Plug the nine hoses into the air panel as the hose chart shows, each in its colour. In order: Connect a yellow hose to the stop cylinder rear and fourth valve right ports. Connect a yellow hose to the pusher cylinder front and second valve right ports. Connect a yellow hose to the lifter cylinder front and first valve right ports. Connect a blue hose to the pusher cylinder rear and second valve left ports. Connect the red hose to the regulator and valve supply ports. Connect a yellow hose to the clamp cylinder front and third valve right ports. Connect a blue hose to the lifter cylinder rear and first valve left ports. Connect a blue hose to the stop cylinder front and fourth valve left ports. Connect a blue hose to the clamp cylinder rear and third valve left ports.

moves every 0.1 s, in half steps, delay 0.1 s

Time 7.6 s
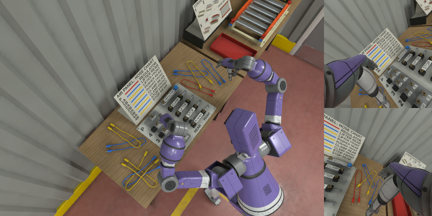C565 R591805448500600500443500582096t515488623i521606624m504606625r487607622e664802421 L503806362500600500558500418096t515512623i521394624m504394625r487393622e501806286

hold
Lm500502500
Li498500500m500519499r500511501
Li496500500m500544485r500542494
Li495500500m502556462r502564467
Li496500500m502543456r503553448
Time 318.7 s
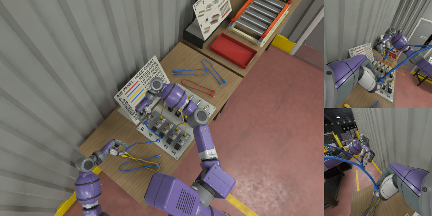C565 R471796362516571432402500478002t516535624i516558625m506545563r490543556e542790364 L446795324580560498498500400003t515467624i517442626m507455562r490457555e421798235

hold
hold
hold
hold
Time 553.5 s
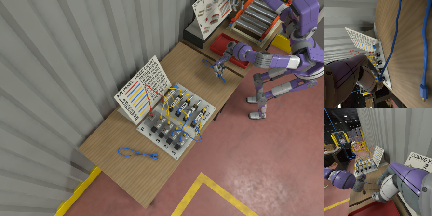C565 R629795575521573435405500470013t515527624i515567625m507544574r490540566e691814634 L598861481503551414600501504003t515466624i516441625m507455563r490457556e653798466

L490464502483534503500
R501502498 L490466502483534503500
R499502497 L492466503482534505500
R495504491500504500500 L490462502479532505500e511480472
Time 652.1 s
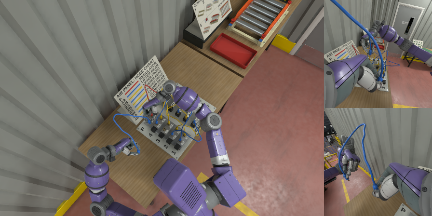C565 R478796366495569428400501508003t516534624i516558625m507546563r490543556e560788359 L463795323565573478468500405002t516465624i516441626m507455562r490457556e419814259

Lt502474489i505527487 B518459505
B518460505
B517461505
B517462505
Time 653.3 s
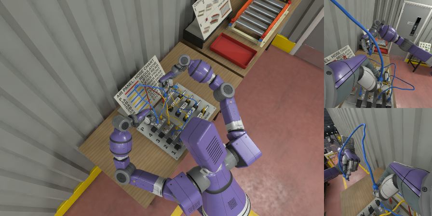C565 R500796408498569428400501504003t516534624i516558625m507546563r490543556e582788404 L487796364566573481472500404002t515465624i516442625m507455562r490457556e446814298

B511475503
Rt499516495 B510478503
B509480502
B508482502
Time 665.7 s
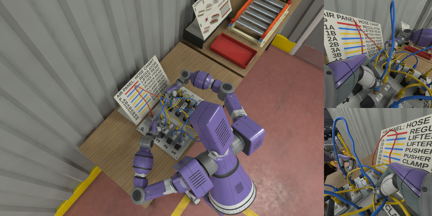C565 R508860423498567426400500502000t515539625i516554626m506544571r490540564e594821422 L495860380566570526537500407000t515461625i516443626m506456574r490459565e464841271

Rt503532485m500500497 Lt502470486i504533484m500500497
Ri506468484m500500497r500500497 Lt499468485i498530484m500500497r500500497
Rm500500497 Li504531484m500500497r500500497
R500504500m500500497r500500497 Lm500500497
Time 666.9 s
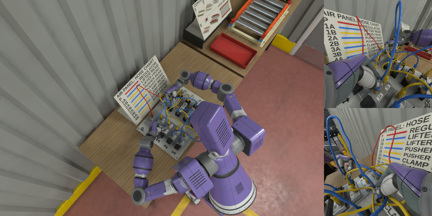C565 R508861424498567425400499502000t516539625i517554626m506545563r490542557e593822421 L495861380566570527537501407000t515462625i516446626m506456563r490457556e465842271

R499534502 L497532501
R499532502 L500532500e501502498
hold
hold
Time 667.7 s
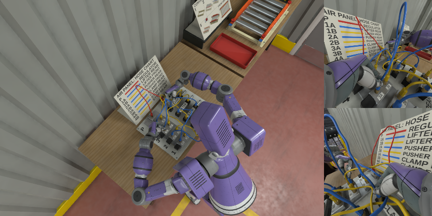C565 R508863424498566425400499502000t516538625i517554626m506545563r489543556e591823421 L495863380567569528537502407000t515462625i517446626m506455562r490457556e465842270

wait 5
R500528500t502531486i505470485 L500528500t503469486i506530485
R500526500t501519492i503482492m500499503r500499503 L500526500t502481492i503518492m500501504r500501503
R500522500t499500497i499502498m500498507r500499505 L499522502t500500498i500499498m500501508r500501505
R502518501t499490499i498516500m500500508r501498509 L500516500t500510499i499488499m500500508r500503508
R502512501501500498500t499488499i499514499m500500509r501498508 L500510500t499512500i498486499m500500506r500502507
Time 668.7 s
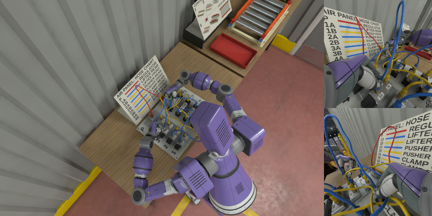C565 R508863424498566425400499502000t516537624i516555625m506543568r490542559e592823421 L495863380566570527537501407000t517463624i517445626m506456568r490458559e465842271

R501502503t498487501i499515500m500500507r500499507 L499498502498500499500t496514501i497486500m500500505r500501505
R499488506498500499500t498490500m500500504r500500505 L496486500501500498500t497509500i498493500r500500503
R501480512 L489480495t499501500i499499500m500500502
R502474523i499502500r500500502 L477474488t500498500i500502500
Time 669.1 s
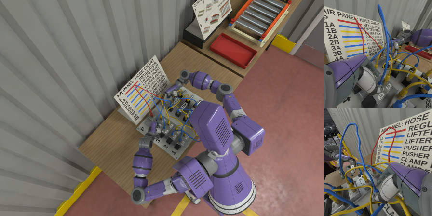C565 R508862425499566425400500502018t515524624i515570625m506544576r490540568e592823421 L494862380567569527537500407018t514476624i514431625m506456574r490460566e464841271

R505466536t499501500m500500499 L469466482
R513452542t501510499i501495499m500500498r500500498 L467452472
R522438542t502521495i502483496m500499497r500500497 L469438464
R533424541t503529491i504474492m500500497e505454509 L474424454i500501500
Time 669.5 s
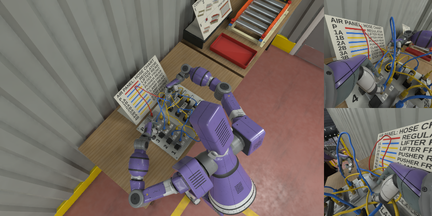C565 R510853433499566425400500502014t515527624i515568624m506544575r490540568e589818421 L488853376567569527537500407014t515474624i515432625m506456574r490460566e462835267

R540416537t502524491i503478492m500500497r500500497e513450511 L480414450
R541404529t499487504i498511504m500500501r500500499e522450511 L487406449
R537406516r500500501e527454509 L496406454
R533398501m500500502r500500501 L504400460
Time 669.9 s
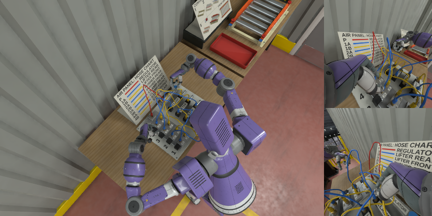C565 R518835439499566425400500502000t516539621i516557623m506544573r490540565e591809423 L484835365567570527537500407014t515474625i515433625m506456574r490460566e460820257

R529400487 L512398466
R524396478 L518396469
R521396475t500499500 L521398470
R518402473e525456499 L520404474
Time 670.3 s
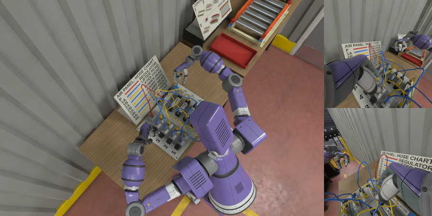C565 R523813437499566425400500502012t515527624i515566625m506544574r490540566e599800425 L486813358566570527537500407014t515474625i515433625m506456574r490460566e461806251

R516416477e516460499 L516416477
R512438484e510474498 L512438484
R509458491e505482498 L509460491
R504484496e502488501 L504482497
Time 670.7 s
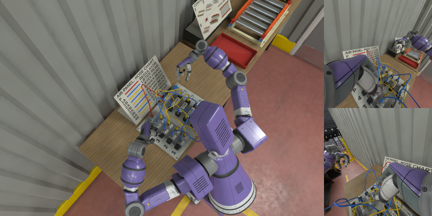C565 R526797432499566425400500502012t515527624i515566625m506544574r490540566e603792425 L490797354567570527537500407014t515474625i515433625m506456574r490460566e459806255

R501494498e500494500
hold
hold
hold
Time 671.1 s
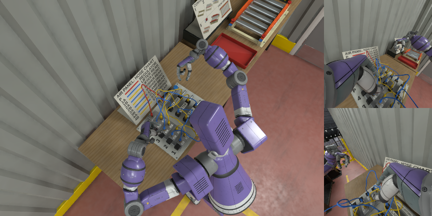C565 R527796432499566425400500502012t515527624i515566625m506544574r490540566e604790424 L490796353567569527537500407014t515474625i515433625m506456574r490460566e458807257

hold
hold
hold
hold
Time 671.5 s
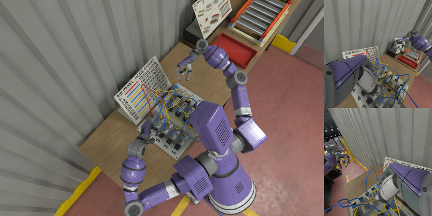C565 R527796432499566425400500502012t515527624i515566625m506544574r490540566e604790424 L490796353567569527537500407014t515474625i515433625m506456574r490460566e458807257

hold
hold
hold
hold
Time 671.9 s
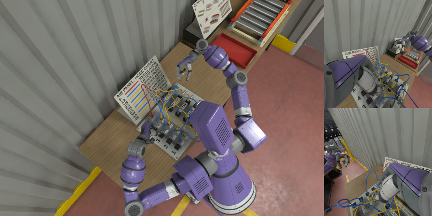C565 R527796432499566425400500502012t515527624i515566625m506544574r490540566e604790424 L490796353567569527537500407014t515474625i515433625m506456574r490460566e458807257

done
